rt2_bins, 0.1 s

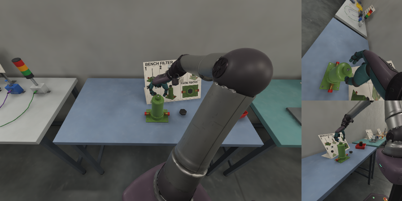R 474 -179 215, 0 0 -100, 69 73 0, 52, tips 15 13 124, 24 80 125, 7 81 125, -10 41 64, -21 39 58. Base. Camera 12 115 742, 60 -32 -73, -47 -88 0

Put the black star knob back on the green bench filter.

0 123 116 130 128 128 125 96 128 126 128 128 130 128 128 130 128 128 128 128 128 128 128 128 128 128
